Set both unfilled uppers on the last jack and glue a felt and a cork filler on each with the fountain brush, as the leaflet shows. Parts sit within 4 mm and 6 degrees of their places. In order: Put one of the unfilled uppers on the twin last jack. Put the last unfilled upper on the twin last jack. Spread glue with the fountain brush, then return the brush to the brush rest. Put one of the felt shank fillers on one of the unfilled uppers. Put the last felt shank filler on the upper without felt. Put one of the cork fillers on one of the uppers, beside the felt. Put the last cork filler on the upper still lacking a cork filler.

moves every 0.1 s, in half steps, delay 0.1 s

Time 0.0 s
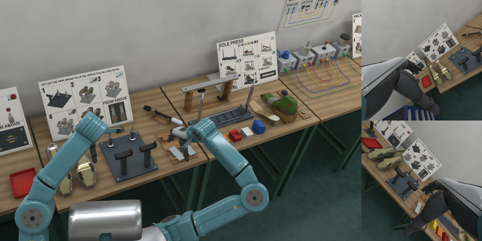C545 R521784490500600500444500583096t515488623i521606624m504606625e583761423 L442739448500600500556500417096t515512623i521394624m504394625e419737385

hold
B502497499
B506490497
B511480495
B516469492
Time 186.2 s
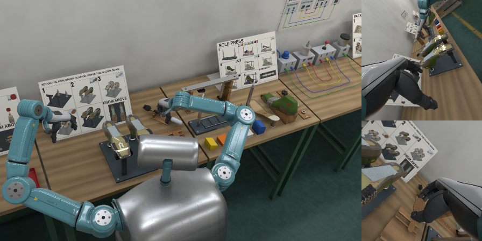C545 R505813565498600504451496587040t515519624i521574625m504574625e590782538 L406788505500600500438500422085t515503625i521403625m504403625e385782432

R469460461504500502500
R465470453504500502500
R461480449504500502500
R461488449504498502500
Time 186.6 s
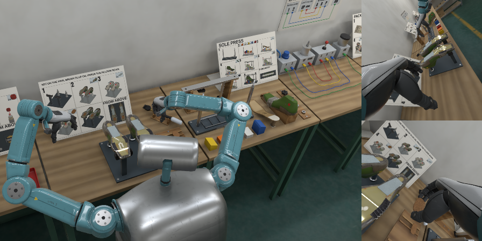C545 R499805557497600506452493587040t515519624i521574625m504574625e584776539 L406788505500600500438500422085t515503625i521403625m504403625e385782432

R459490449504498502500
R459492449
R459494449502500502500e452472497
R459496449504500502500 Le500498498
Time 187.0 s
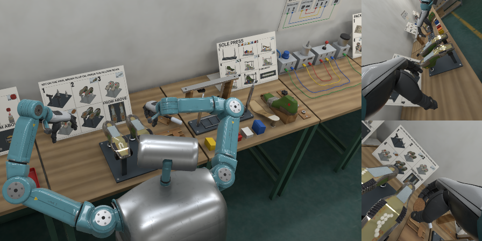C545 R490802546496600509451490587040t515519624i521574625m504574625e574772539 L406788505500600500438500422085t515503625i521403625m504403625e385782432

R459496447504500502500
R457502453502500502500e444480491
R455498453502500502500
R459500447502500502500
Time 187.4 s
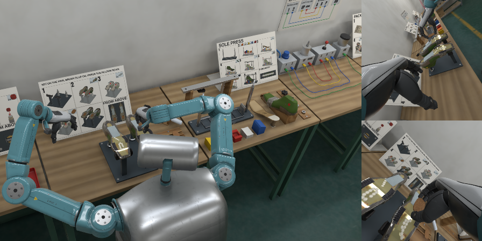C545 R481802535494599511451487586040t515519624i521574625m504574625e563767538 L405788506500600499438500422085t515503625i521403625m504403625e385782432

R457506451502500502500
R455508457502500502500
R455510457
R455514455502498502500e442490475
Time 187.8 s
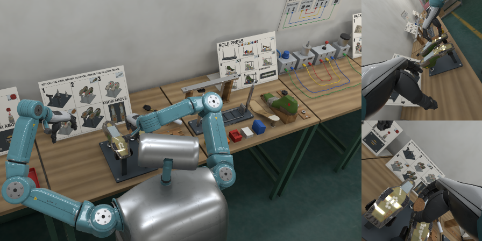C545 R471803525493599513452485586040t515519624i521574625m504574625e549764535 L406788506500600499438500422085t515503625i521403625m504403625e385781431

R459520463
R467524473502500500500
R480526484
R490526490
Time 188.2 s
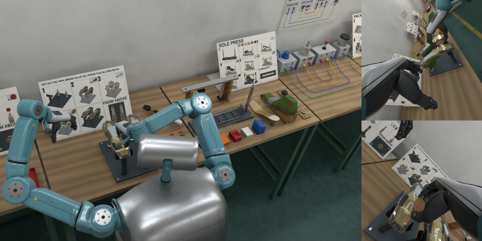C545 R462806517493599514452484586040t515519624i521574625m504574625e538763531 L406788506500600500438500422085t515503625i521403625m504403625e385782432

R496518496t499508499
R498510500
hold
R500502500
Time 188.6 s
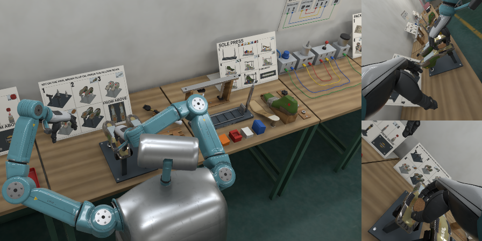C545 R461810516493599515452484586040t515519624i521574625m504574625e536765531 L406788505500600500438500422085t515503625i521403625m504403625e385782432

hold
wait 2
R500504502
R500506502502498500500
R500508502
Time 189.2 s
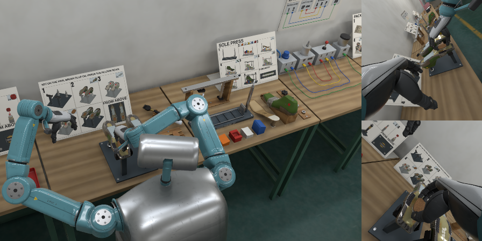C545 R461811516493599515452484586040t515519624i521574625m504574625e536765531 L406788505500600500438500422085t515503625i521403625m504403625e385782432

R500506500
R500504500
R500504500500500498500
hold
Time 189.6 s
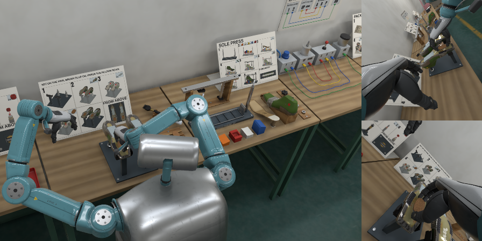C545 R461812516493598516451483585040t514519624i521574625m504574625e536765531 L406788505500600500438500422085t515503625i521403625m504403625e385782432

hold
R500504500500500500500
hold
Rt501508499i499496500
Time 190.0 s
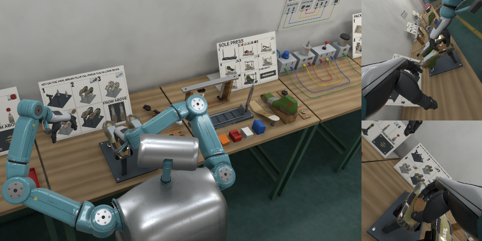C545 R461812516493598516451482585040t514519624i521574625m504574625e536765531 L406788505500600500438500422085t515503625i521403625m504403625e385782432

hold
hold
R500502500t500504500i500498500m500498500
R500500500t499500500i501500500m500499500
Rt500499500i500501500m500501500
